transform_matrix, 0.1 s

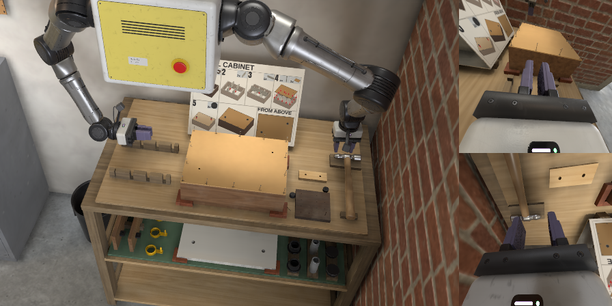R 176 -600 164, 0 -4 -100, -7 100 -4, 42. L 134 103 157, 1 -100 4, -100 -1 2, 13. Base. Camera -1106 -267 1416, 69 4 -73, 11 -99 5
right matrix: -0.997 -0.075 -0.001 0.176 -0.075 0.996 -0.044 -0.600 0.005 -0.044 -0.999 0.164; gripper: 0.042
left matrix: 0.023 -1.000 0.008 0.134 0.037 -0.007 -0.999 0.103 0.999 0.023 0.037 0.157; gripper: 0.013
base: 0.000 0.000 0.000

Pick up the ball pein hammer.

right matrix: -1.000 0.004 -0.004 0.178 0.004 0.998 -0.061 -0.632 0.004 -0.061 -0.998 0.134
left matrix: 0.023 -1.000 0.008 0.134 0.037 -0.007 -0.999 0.103 0.999 0.024 0.037 0.157
